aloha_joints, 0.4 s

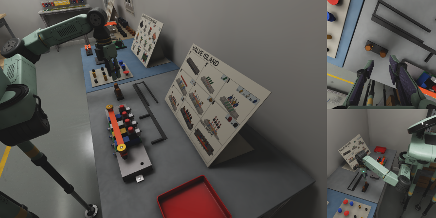R joints -98 106 68 111 66 104 -45, 548 257 143, -1 -1 -100, 43 -90 1, 39. Torso joints 616. Base. Camera 501 -524 517, 27 72 -64, 91 -40 -6
[-1.705, 1.852, 1.180, 1.936, 1.144, 1.818, -0.790, 0.33, 0.616, 0.000, 0.000, 0.000]

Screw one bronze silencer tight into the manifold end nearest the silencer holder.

[-1.756, 1.833, 1.317, 1.899, 1.240, 1.717, -0.725, 0.33, 0.616, 0.000, 0.000, 0.000]
